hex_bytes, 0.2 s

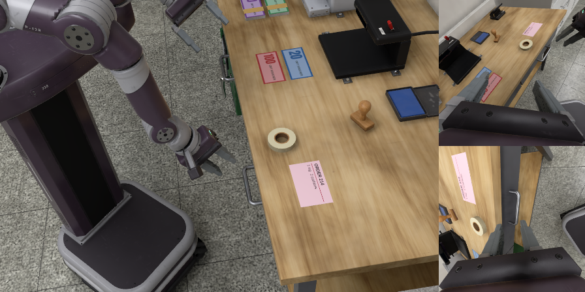R -75 921 745, 54 83 16, -77 56 -32, 36. L -95 770 1064, 65 62 -45, -75 38 -55, 94. Camera 1771, -7 75 66, 100 9 0

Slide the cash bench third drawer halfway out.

7E288B9C47C47B99D59CB800800800800800800000
